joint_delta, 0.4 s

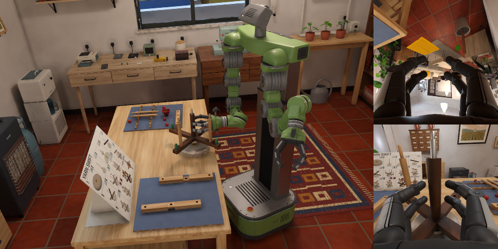R joints -64 -18 50 77 59 104 -50, 478 51 158, 93 -38 -1, -38 -93 0, 37, tips 18 -27 146, 18 27 146, -18 26 146, -18 -27 146. L joints 68 -3 75 73 155 126 29, 356 672 242, 54 47 -70, -66 76 0, 37, tips 19 27 146, 18 -26 146, -18 -26 146, -18 26 147. Torso joints 616. Base. Camera 1081 1455 1032, -32 -81 -50, -91 41 -7

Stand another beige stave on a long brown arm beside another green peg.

R448497505497450569467501t500500500i500501500m500501500r500500500 L500500500500500500500501t500499500i500500500m500501500r500500500 B500500500
